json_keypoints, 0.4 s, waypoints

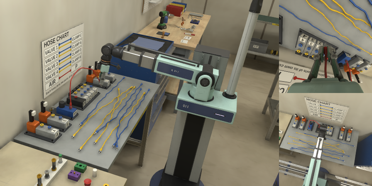R 108 -643 165, 7 -11 -99, 84 54 0, 11. Base. Camera 1712 34 1020, -86 -22 -46, -30 94 12
{"arm": {"points": [99.9, -629.9, 283.8, 94.8, -651.6, 164.9, 121.0, -634.8, 164.7]}, "base": [0.0, 0.0, 0.000]}

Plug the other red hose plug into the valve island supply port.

{"arm": {"points": [154.9, -611.1, 272.8, 159.6, -665.4, 165.4, 178.9, -660.0, 165.4]}, "base": [-0.2, 0.0, 0.000]}
